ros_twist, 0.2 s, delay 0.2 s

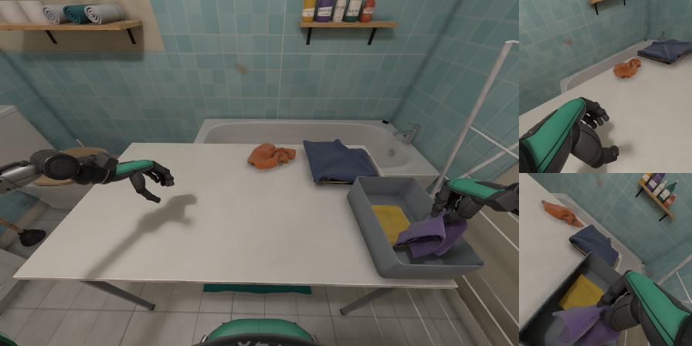R 351 -437 194, 1 -1 -100, 100 0 1, 1, tips 7 33 124, 21 46 124, 5 52 127, -13 47 122, -27 49 109. L 446 281 168, -8 -35 -94, -98 21 0, 47, tips 15 -16 124, 21 -78 125, 4 -78 125, -12 -78 122, -28 -80 109. Base. Head 0 41. Camera 110 0 572, 71 0 -70, 0 -100 0

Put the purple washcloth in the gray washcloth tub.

right_twist: {linear: {x: 0.002, y: 0.005, z: -0.061}, angular: {x: 0.00, y: 0.00, z: 0.00}}
right_gripper: {position: 0.000}
right_thumb: {thumb_x: 0.000, thumb_y: 0.000, thumb_z: 0.000}
right_index: {index_x: 0.000, index_y: 0.000, index_z: 0.000}
right_middle: {middle_x: 0.000, middle_y: 0.000, middle_z: 0.000}
right_ring: {ring_x: 0.000, ring_y: 0.000, ring_z: 0.000}
right_little: {little_x: 0.000, little_y: 0.000, little_z: 0.000}
left_twist: {linear: {x: 0.000, y: 0.000, z: 0.000}, angular: {x: 0.00, y: 0.00, z: 0.00}}
left_gripper: {position: 0.047}
left_thumb: {thumb_x: 0.000, thumb_y: 0.000, thumb_z: 0.000}
left_index: {index_x: 0.000, index_y: 0.000, index_z: 0.000}
left_middle: {middle_x: 0.000, middle_y: 0.000, middle_z: 0.000}
left_ring: {ring_x: 0.000, ring_y: 0.000, ring_z: 0.000}
left_little: {little_x: 0.000, little_y: 0.000, little_z: 0.000}
cmd_vel: {linear: {x: 0.000, y: 0.000}, angular: {z: 0.00}}
head: {pan: 0.00, tilt: 0.00}
